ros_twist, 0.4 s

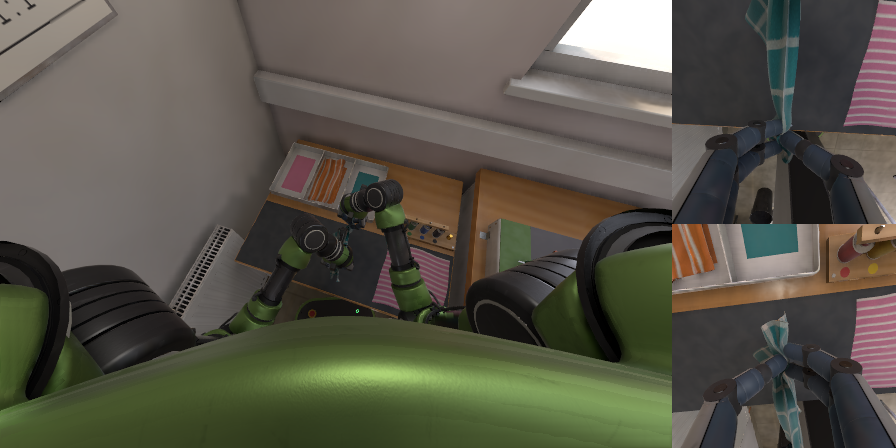R 410 -75 163, 0 0 -100, -39 -92 0, 0, tips 0 -6 143, 12 8 145, -12 8 145. L 262 -17 163, 0 -1 -100, -39 -92 1, 0, tips 0 5 142, 12 -8 145, -12 -7 145. Base. Head -3 66. Camera 91 -3 877, 41 -2 -91, -5 -100 0

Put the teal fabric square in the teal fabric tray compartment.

right_twist: {linear: {x: 0.023, y: 0.000, z: 0.009}, angular: {x: -0.01, y: -0.01, z: 0.00}}
right_gripper: {position: 0.000}
right_thumb: {thumb_x: 0.000, thumb_y: 0.000, thumb_z: 0.000}
right_index: {index_x: 0.000, index_y: 0.000, index_z: 0.000}
right_middle: {middle_x: 0.000, middle_y: 0.000, middle_z: 0.000}
left_twist: {linear: {x: 0.023, y: 0.000, z: 0.007}, angular: {x: 0.00, y: 0.00, z: 0.00}}
left_gripper: {position: 0.000}
left_thumb: {thumb_x: 0.000, thumb_y: 0.000, thumb_z: 0.000}
left_index: {index_x: 0.000, index_y: 0.000, index_z: 0.000}
left_middle: {middle_x: 0.000, middle_y: 0.000, middle_z: 0.000}
cmd_vel: {linear: {x: 0.000, y: 0.000}, angular: {z: 0.000}}
head: {pan: 0.00, tilt: 0.00}
